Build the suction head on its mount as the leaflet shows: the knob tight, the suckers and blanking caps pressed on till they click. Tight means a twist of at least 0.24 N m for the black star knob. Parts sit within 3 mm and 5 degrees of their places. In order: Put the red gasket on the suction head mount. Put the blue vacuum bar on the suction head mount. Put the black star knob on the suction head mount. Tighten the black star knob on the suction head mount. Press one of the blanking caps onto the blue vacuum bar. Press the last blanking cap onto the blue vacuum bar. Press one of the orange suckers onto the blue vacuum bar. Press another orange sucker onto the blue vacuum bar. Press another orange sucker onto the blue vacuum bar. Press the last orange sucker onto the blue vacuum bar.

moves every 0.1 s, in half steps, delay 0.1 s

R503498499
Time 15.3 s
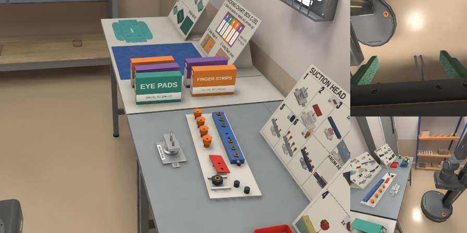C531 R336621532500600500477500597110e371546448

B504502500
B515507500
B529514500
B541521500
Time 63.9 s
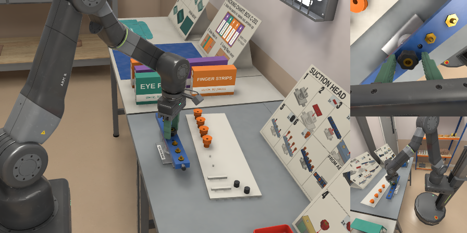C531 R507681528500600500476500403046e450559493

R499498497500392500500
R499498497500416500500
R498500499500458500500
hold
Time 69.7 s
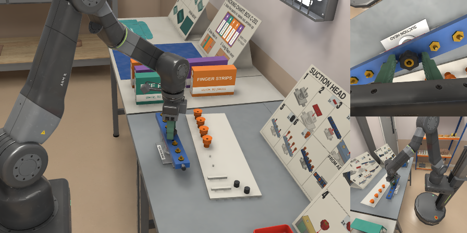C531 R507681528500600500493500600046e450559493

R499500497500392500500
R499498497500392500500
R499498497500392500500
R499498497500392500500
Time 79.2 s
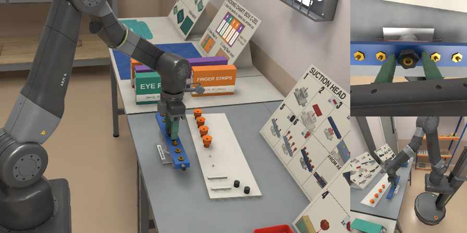C531 R507681527499600500541500409046e450559493

hold
R499498497500500500460
R499498497500500500460
R499500497501500498460
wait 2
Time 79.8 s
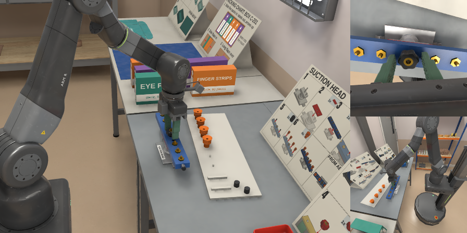C531 R507681527500600500543500410046e450559493

R499496497500500500470
R499498497500508500500
R499498497500546500500
R499498497500586500500
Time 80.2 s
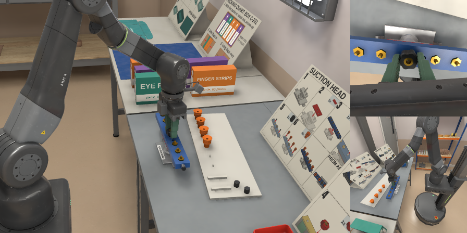C531 R507682528500600500537500407030e450559493

R499498497500604500500
R499498497500606500500
R499498497500606500500
R499498497500608500500
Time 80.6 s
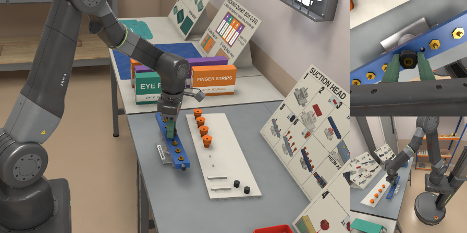C531 R507682528500600500463500407030e450559493

R498498495500608500500
R498496495500608500500
R498496495500608500500
R498496495500608500500
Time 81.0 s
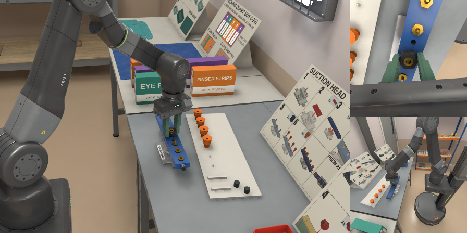C531 R507682528500600500407500462030e450559493

R498496495500608500500
R496496494500608500500
R496496494500608500500
R496496494500608500500
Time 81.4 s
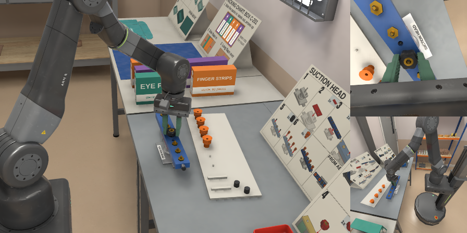C531 R507682528500600500405500531030e450559493

R495496496500606500500
R495496496500606500500
R495496496500608500500
R495496496500608500500
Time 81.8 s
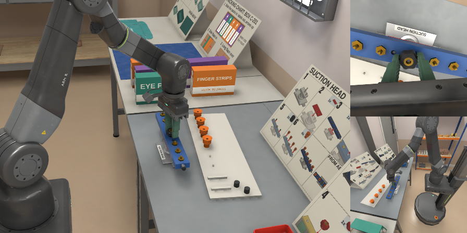C531 R507682528500600500456500590030e450559493

R495496496500608500500
R495496496500608500500
R494496498500608500500
R494496498500608500500
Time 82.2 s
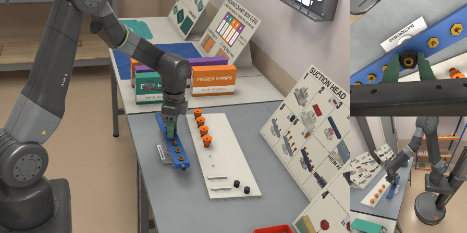C531 R508682528500600500534500594030e450559493

R494496498500608500500
R494496498500604500500
R496496498500594500500
R496496498500580500500
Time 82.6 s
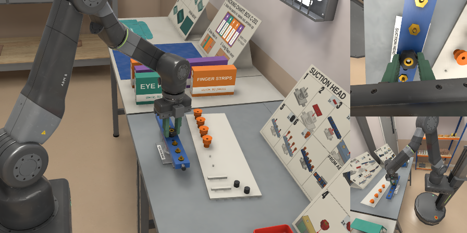C531 R507682527500600500594500533030e450559493

R496496498500562500500
R496496498500548500500
R496496498500538500500
R496496498500528500500
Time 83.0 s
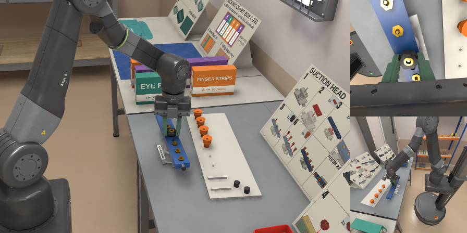C531 R507682527500600500600500492030e450559493

R496496498500518500500
hold
hold
R496496498500504500516
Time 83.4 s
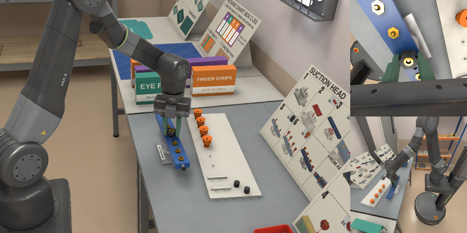C531 R507682527500600500599500483030e450559493

hold
hold
hold
hold
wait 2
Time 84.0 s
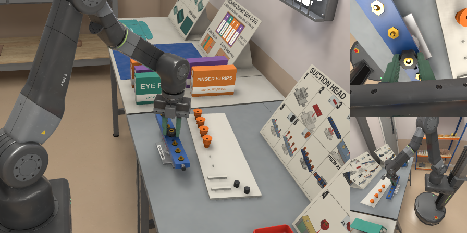C531 R507682527500600500598500482030e450559493

R498496499
hold
hold
hold
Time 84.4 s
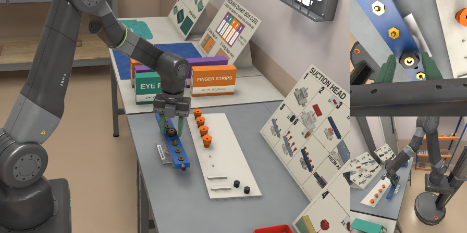C531 R507681528500600500598500481046e450559493

hold
hold
R499498497
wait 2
R500482496
R503468493500500500482
R522464474
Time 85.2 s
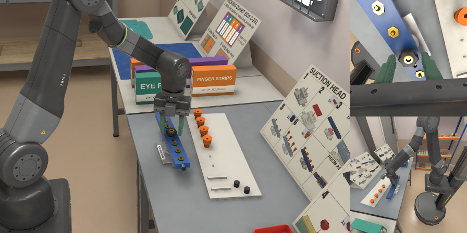C531 R508678527500600500598500481046e448558491

R546472454
R565484439500502500500
R575496430
R578500429500502500500
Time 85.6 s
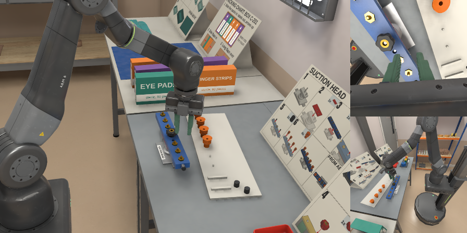C531 R518675517500600500598500481028e452558487

R578500429
R578498429500502500500
R576498428
R576500428498502499500
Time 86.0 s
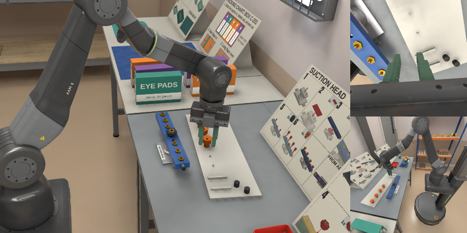C531 R538675501499600501598501479028e465563481

R575502430498504499500
R570512437
R558524444
R539538464
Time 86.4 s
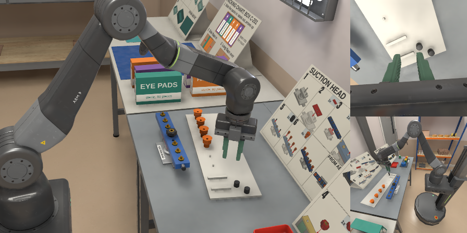C531 R552677489499600500597501478028e474567478

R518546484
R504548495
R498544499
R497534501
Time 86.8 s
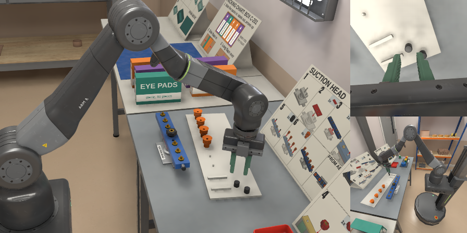C531 R556688485499600500597501478028e482574477

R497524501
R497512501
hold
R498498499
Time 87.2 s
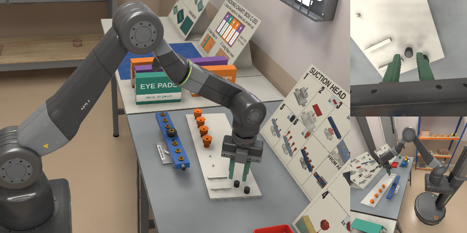C531 R556691486499600500597501478028e484576478

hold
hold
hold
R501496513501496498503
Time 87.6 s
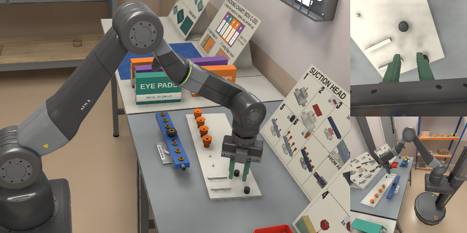C531 R556691486499600500597501478028e484576478

R503492528501490498500
R508488543500484500500
R511486550500482500500
R509492550500482500500
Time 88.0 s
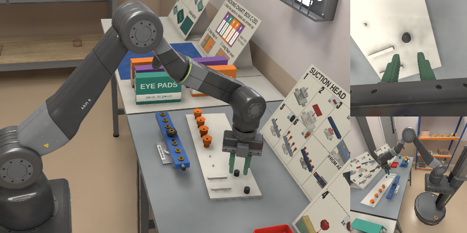C531 R558689494500600500599500488031e483577482

R505500539500486500500
R501510522500492500500
R499512508
R500508500
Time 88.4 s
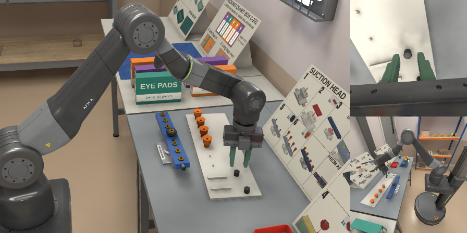C531 R559691500500600500600500495031e484579485

R498502499
hold
hold
R496510494
R493520491
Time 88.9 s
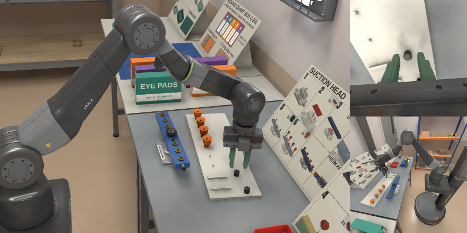C531 R559691500500600500600500494031e484579485

R495522491
R497518497
R498516499
R498512499
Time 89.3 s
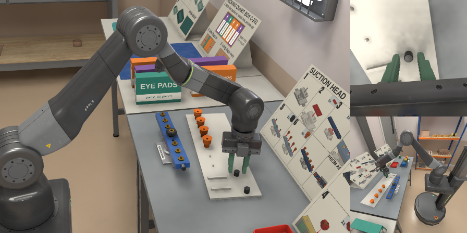C531 R558696498500600500600500494031e486581485

hold
R497500497
R496500498500500500469
R498498499
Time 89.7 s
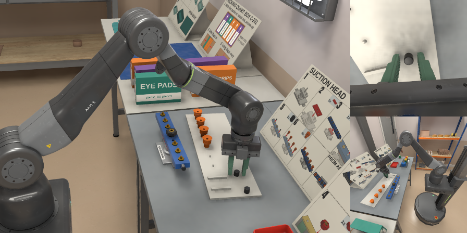C531 R558698498500600500600500494031e486581486

hold
hold
hold
hold
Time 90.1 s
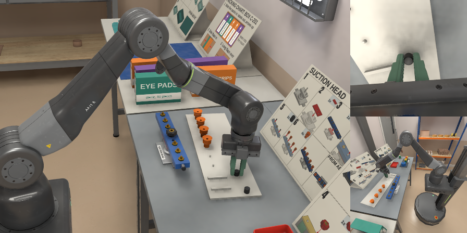C531 R558698498500600500600500494015e486581486

hold
R498490499
R498480499
R498472499
R499472497
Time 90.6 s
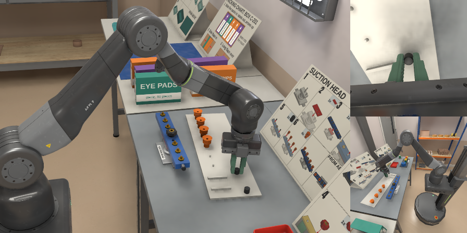C531 R558694498500600500600500494015e485580485

R499478497
R498484499
hold
hold
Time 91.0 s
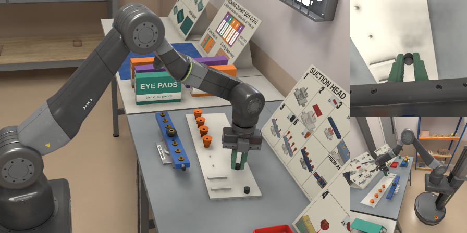C531 R558691498500600500600500494015e484578484

hold
R487494510
R472490525
R452482542
R437478556
